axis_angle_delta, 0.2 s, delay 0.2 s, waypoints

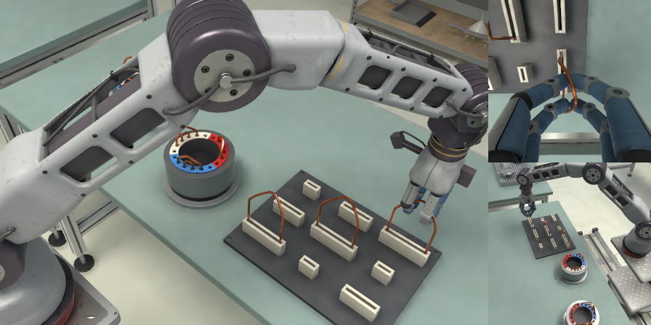R 843 -421 971, 0 0 -100, 100 0 0, 0, tips 19 -7 146, 18 8 146, -18 7 146, -18 -8 146. Base. Camera 217 -539 1636, 54 46 -71, 66 -75 1

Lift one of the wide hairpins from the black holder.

position: -0.1 0.1 2.4; thumb: 0.0 0.1 0.0; index: 0.0 -0.1 0.0; middle: 0.0 -0.1 0.0; ring: 0.0 0.3 -0.1
base: 0.0 0.0 0.0
